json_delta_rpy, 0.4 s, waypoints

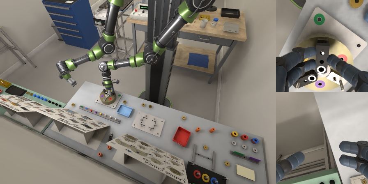R 486 -554 951, 0 0 -100, 9 100 0, 50, tips 0 -34 131, 12 33 132, -12 33 132. L 389 -199 935, 0 0 -100, 81 59 0, 15, tips 0 16 144, 12 -16 146, -12 -15 145. Base. Camera 798 337 1808, -48 -32 -81, -50 86 -4

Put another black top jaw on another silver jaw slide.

{"right": {"position": {"x": 0.0, "y": 0.1, "z": 0.0}, "thumb": {"thumb_x": 0.0, "thumb_y": -0.5, "thumb_z": 0.3}, "index": {"index_x": 0.0, "index_y": 0.3, "index_z": 0.1}, "middle": {"middle_x": 0.0, "middle_y": 0.7, "middle_z": 0.1}}, "left": {"position": {"x": 0.1, "y": 0.6, "z": -4.7}, "grip": 0.00, "thumb": {"thumb_x": 0.0, "thumb_y": -8.2, "thumb_z": -2.8}, "index": {"index_x": 0.0, "index_y": 7.0, "index_z": -2.6}, "middle": {"middle_x": 0.0, "middle_y": 8.4, "middle_z": -3.3}}, "base": {"forward": 0.1, "left": 0.0, "turn_left": 0.0}}
